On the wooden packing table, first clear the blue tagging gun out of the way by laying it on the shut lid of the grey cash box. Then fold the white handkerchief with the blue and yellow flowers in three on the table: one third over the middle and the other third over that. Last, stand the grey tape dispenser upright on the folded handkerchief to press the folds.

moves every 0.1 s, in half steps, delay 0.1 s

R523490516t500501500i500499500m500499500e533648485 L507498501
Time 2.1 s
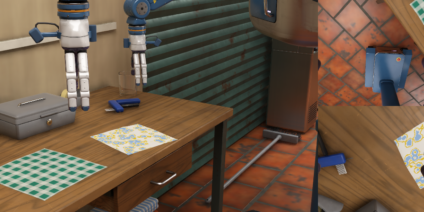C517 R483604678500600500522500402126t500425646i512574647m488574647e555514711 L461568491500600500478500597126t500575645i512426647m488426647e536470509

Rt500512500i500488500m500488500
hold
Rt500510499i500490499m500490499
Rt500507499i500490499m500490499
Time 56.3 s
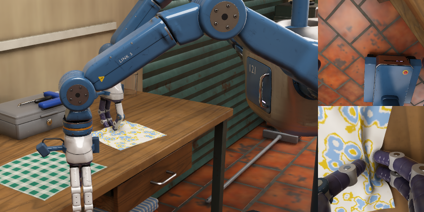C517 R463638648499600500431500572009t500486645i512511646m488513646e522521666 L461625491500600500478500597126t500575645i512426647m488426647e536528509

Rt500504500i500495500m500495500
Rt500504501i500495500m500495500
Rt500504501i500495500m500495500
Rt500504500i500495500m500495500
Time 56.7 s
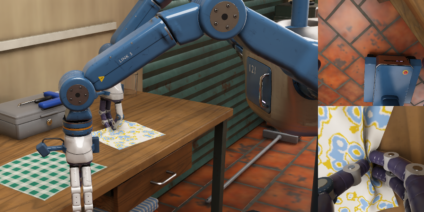C517 R463638648499600500431500572000t500491646i512505647m488507647e522521666 L461625491500600500478500597126t500575645i512426647m488426647e536528509

Rt500505500i500495500m500494500
Rt500500499i500495499m500494500
Rt500505498i500495498m500496498
Rt500510496i500492496m500494496
Rt500512496i500491496m500493496
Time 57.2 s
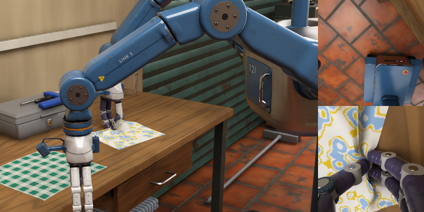C517 R463638648499600500431500572000t500492646i512504648m488504647e522521666 L461625491500600500478500597126t500575645i512426647m488426647e536528509

hold
hold
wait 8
R508492503503502501500
R513482499506502504500
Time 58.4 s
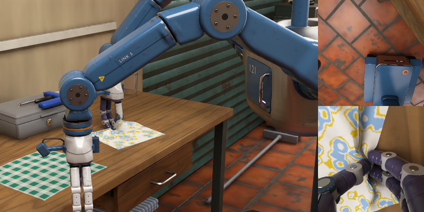C517 R463638648499600500431499572000t500492646i512504648m488504647e522520666 L461625491500600500478500597126t500575645i512426647m488426647e536528509

R517476495510500507500
R524476489511500510500
R528482483512500512500
R529492483515500513500
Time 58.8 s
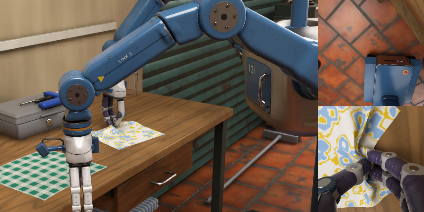C517 R465634646494600506431492572000t500492646i512504648m488505647e525516664 L461625491500600500478500597126t500575645i512426647m488426647e536528509

R529502483515500513500
R529508483515502513500
R526510484515502513500
R523510488511500510500
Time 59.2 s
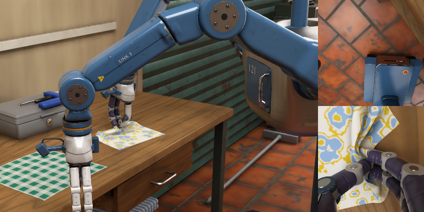C517 R470634641484597517433477570000t500492646i512504648m488505647e526511654 L461625491500600500478500597126t500575645i512426647m488426647e536528509

R517506495
R512502501501500502500
hold
hold
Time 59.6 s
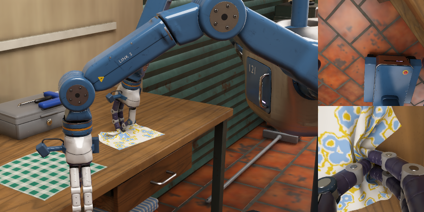C517 R472635639479595522434470569000t500492646i512504648m488505647e525509646 L461625491500600500478500597126t500575645i512426647m488426647e536528509

hold
hold
R503502503
hold
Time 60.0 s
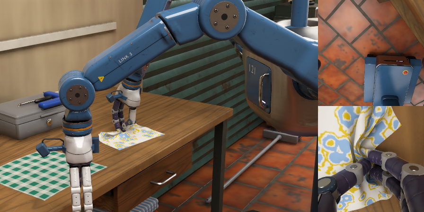C517 R472635639479595521434470569000t500492646i512504648m488505647e526509646 L461625491500600500478500597126t500575645i512426647m488426647e536528509

hold
hold
R505498507497500497500t500508496i500493496m500494497
R502496510492500492500t500499498i500502498m500503499
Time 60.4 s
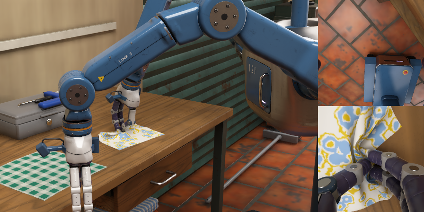C517 R472635638480596521434471569000t500492646i512504648m488505647e525509646 L461625491500600500478500597126t500575645i512426647m488426647e536528508

R500496511489500490500t500489499i500513499m500513500
R500498511488502488500t500485500i500517499m500516500
R500498511488502488500m500514500
R500496511488500488500
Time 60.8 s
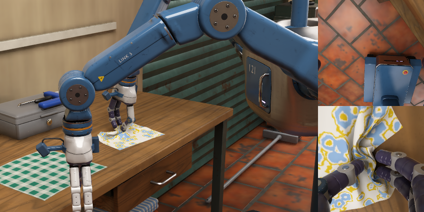C517 R471635639487598513432482571019t500481646i512517646m488517647e526511653 L461625491500600500478500597126t500575645i512426647m488426647e536528508

R502496510489500490500i500503500m500503500
R502496510491500491500
R504496509495500493500
R503496507496500495500
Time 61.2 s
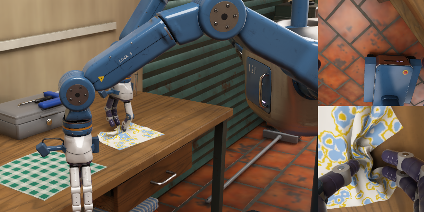C517 R470634640495600505431493572027t500477646i512521646m488521647e525514660 L461625491500600500478500597126t500575645i512426647m488426647e536528508

hold
R507498506499502498500
R507498506
R507498506500500500500
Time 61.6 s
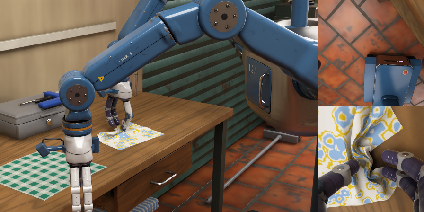C517 R470634640497600503431496572027t500477646i512521646m488521647e525514661 L461625491500600500478500597126t500575645i512426647m488426647e536528508

hold
R507494506t500506500i500496500m500495500
R504474505500504500500
R502458504497508499500t500506500i500496500m500495500
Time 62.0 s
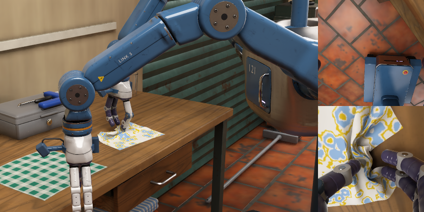C517 R470633640497600503431496572022t500480646i512520646m488519647e526514661 L461625491500600500478500597126t500575645i512426647m488426647e536528508

R495468504494518496500t500506500i500496500m500495500
R491490504489528494500t500506500i500496500m500495500
R486504504486532493500t500506500i500496500m500495500
R486506504486534493500t500506500i500495500m500495500
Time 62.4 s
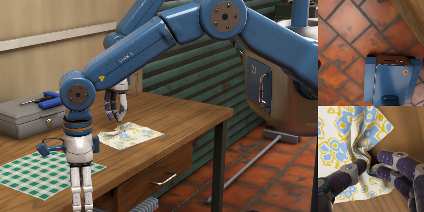C517 R467629640500600496445504583008t500488646i512515646m488513647e527514664 L461625491500600500478500597126t500575645i512426647m488426647e536528508

R486504502487536495500t500506500i500495500m500495500
R487504501487534495500t500505500i500495500m500495500
R490502502487532495500i500495500m500494500
R489504505489532494500i500495500
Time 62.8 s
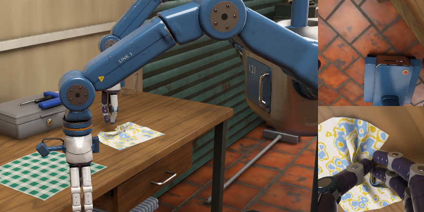C517 R463630639502599486465513593000t500494646i512510647m488508647e525517665 L461625491500600500478500597126t500575645i512426647m488426647e536528508

R491504504489528494500i500495500
R493502503489524496500t500506497i500497498m500495498
R495500502492522497500t500509495i500495497m500493496
R497502503495518498500t500510495i500494497m500492496
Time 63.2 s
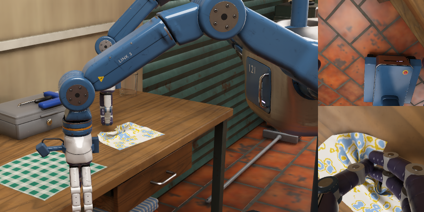C517 R460631638502597477486523596000t500496645i512505646m488504646e523521667 L461625491500600500478500597126t500575645i512426647m488426647e536528508

R500508504497512497500t500509495
R502514504497508499500t500503499i500499500m500497499
R503520503t500501499i500501500m500498499
R506522504500502500500
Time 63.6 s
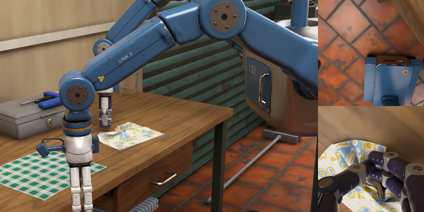C517 R458634638502597475493525596000t500497645i512505646m488504646e522522668 L461625491500600500478500597126t500575645i512426647m488426647e536528508

R506522504t500502499i500499500m500498499
R504518505
hold
R504502505500500500500t500508497i500497498m500495498
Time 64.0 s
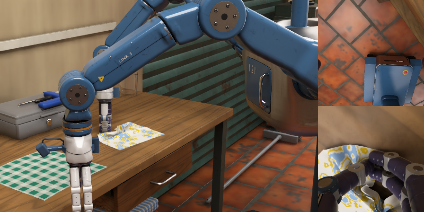C517 R458638638502597475493525596000t500496645i512505646m488503646e519525666 L461625491500600500478500597126t500575645i512426647m488426647e536528508

R497502503500488500500t500517491i500490495m500488494
R490500502500474500500t500525485i500483491m500482490
R484500503500468500500t500524485
R483498501500466500500
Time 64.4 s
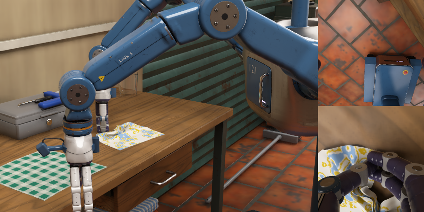C517 R455639638506597475478526594000t500501643i512503645m488502645e516527663 L461625491500600500478500597126t500575645i512426647m488426647e536528508

R484498503502464499500
R484498503502464499500
R483498501500466500500
R483498501500466500500
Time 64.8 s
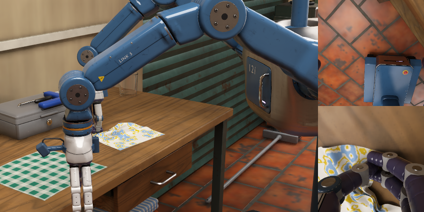C517 R452639638512597477457526586000t500501643i512503645m488502645e512529658 L461625491500600500478500597126t500575645i512426647m488426647e536528509

R484498503500464500500
R484498503501464502500
R484498503501466502500
R484498503500466500500
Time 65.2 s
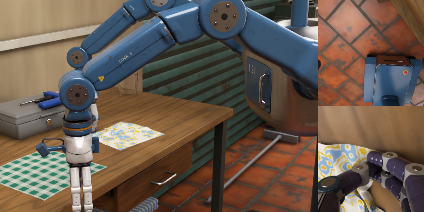C517 R446639638518597482433525570000t500501643i512503645m488502645e507535651 L461625491500600500478500597126t500575645i512426647m488426647e536528509

R484498503500466500500
R484498503500464500500
R487498501502466499500
R489494500502470499500
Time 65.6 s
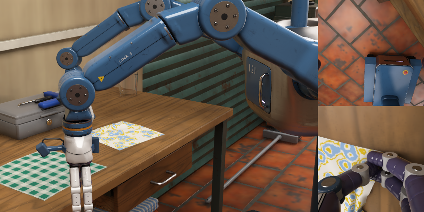C517 R442639638523597487417526549000t500501643i512503645m488502645e504542646 L461625491500600500478500597126t500575645i512426647m488426647e536528509

R499472507501482502500
R510450517
R526444534502496504500
R541454548502494504500
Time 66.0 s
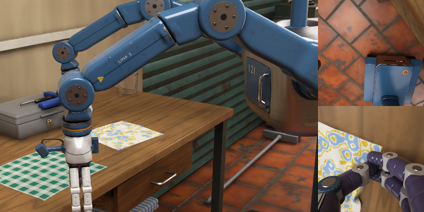C517 R442631641522597490412525541000t500501643i512503645m488501645e506536648 L461625491500600500478500597126t500575645i512426647m488426647e536528509

R544464550502492505500t500509494i500492496m500491496
R540474546504492505500
R535480539503494503500t500511493i500490496m500489495
R529484531503496501500i500491496m500490495
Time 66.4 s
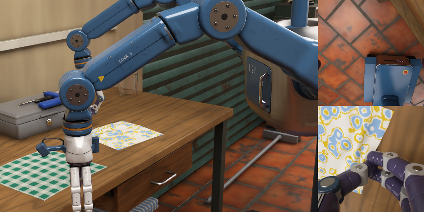C517 R449626649519598492409521536000t500500644i512504645m488502645e512528655 L461625491500600500478500597126t500575645i512426647m488426647e536528508

R519490518t500506496i500495498m500494497
Rt500500499i500500499m500499500
Rt500497500i500503501m500502501
Ri500502501
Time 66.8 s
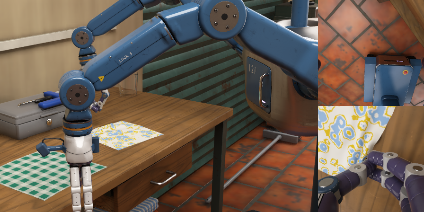C517 R452624652519598493409521535000t500498644i512504645m488502646e515526659 L461625491500600500478500597126t500575645i512426647m488426647e536528509

R506498504501502502500i500502501
R511502504502508505500t500496501i500504501m500505501
R515508504505518507500t500489501i500508501m500511501
R519516505507524510500t500485501i500510501m500515501
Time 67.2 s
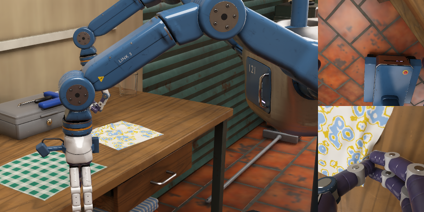C517 R452625652516598493410517541000t500493644i512509646m488507646e517525661 L461625491500600500478500597126t500575645i512426647m488426647e536528508

R521518504508528514500
R521518504508530514500m500506500
R521514504507528512500t500499500m500502500
R519512505507524510500
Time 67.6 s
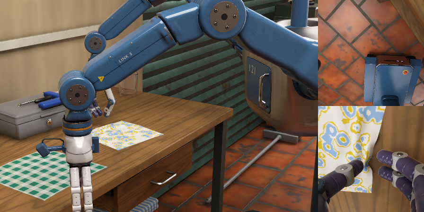C517 R455630652505600497420506559018t500482645i512516647m488517647e521522665 L461625491500600500478500597126t500575645i512426647m488426647e536528509

R517510503506518508500t500501501m500499500
R515508504505514507500
R513506505504512505500
Rt500501500i500499500m500499500
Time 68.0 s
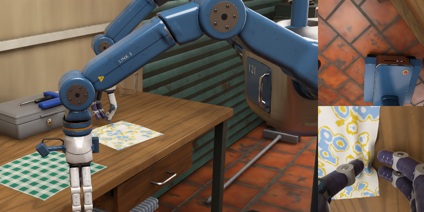C517 R457632652500600499426501567017t500482646i512516647m488516647e522521667 L461625491500600500478500597126t500575645i512426647m488426647e536528509

hold
R508498503500502500500
hold
hold
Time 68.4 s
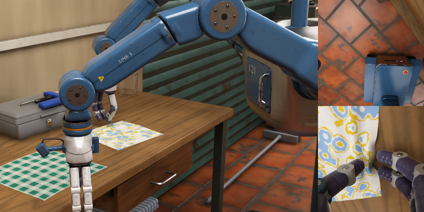C517 R457632652500600500428500569015t500483646i512515647m488516647e523521667 L461625491500600500478500597126t500575645i512426647m488426647e536528509

hold
hold
R507498506
R508498508
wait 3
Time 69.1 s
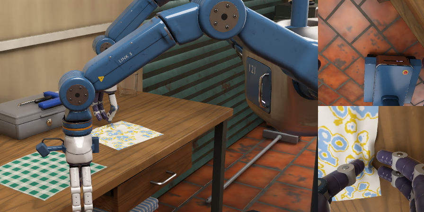C517 R457633652500600500428500569015t500483646i512515647m488516647e523521667 L461625491500600500478500597126t500575645i512426647m488426647e536528508

R509504505
R509512505
R509518505
R509518505
R509516505
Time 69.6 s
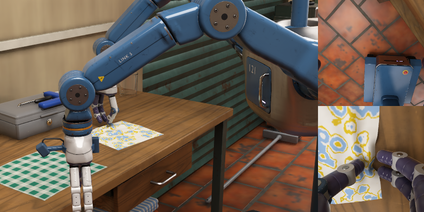C517 R458636652500600500428500569015t500483646i512515647m488516647e521523667 L461625491500600500478500597126t500575645i512426647m488426647e536528508

R509514505
R509508505
hold
hold
